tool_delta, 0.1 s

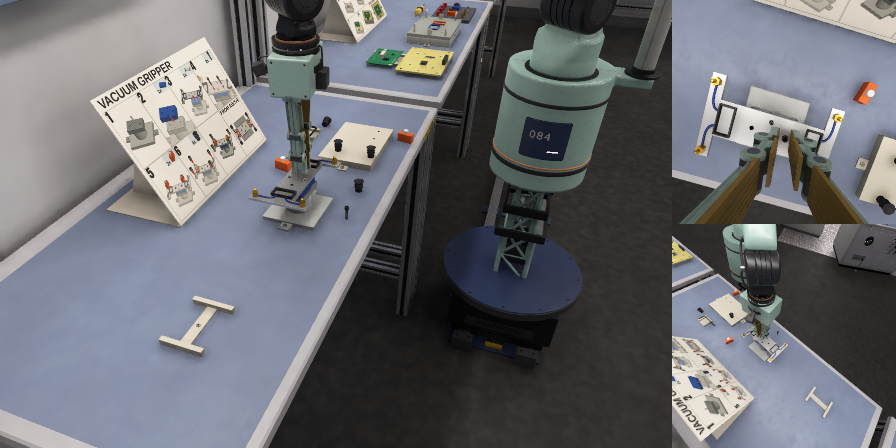R -75 569 1006, 0 100 0, 20 0 98, 16. Base. Camera 682, 0 59 81, 100 0 0

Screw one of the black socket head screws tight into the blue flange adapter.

R499500500500500460500 B500500500
